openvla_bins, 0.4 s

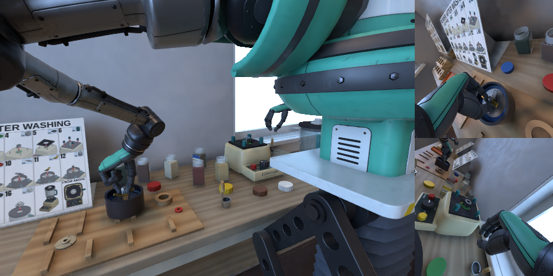R 311 -46 958, -23 94 25, -97 -24 0, 10, tips 15 35 124, 21 59 125, 4 60 125, -12 60 122, -27 62 109. L -241 145 571, 2 97 24, 100 0 -10, 5, tips 16 -31 124, 17 -56 126, 7 -45 63, -10 -43 56, -22 -42 51. Base. Camera 343, -3 -97 -24

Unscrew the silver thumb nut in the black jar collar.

128 128 128 128 128 128 26 128 128 128 128 128 128 128 128 128 128 128 128 128 128 128 128 128 128 128 128 128 38 128 133 128 128 120 128 128 128 130 128 129 129 128 128 128 128 128 128
